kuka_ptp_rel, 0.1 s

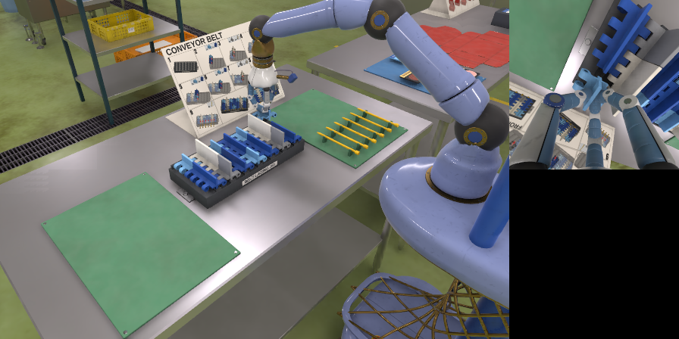R joints -8 49 13 62 -12 71 -69, 633 138 103, 0 -4 -100, 0 100 -4, 1, tips 0 -12 145, 5 5 144, -5 5 144. Torso joints 530. Base. Camera -133 914 725, 56 -54 -62, -69 -72 0

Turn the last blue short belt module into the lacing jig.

PTP_REL {A1 -0.09, A2 0.22, A3 -0.03, A4 0.30, A5 -0.06, A6 -0.51, A7 0.16}
GRIP(14.8)
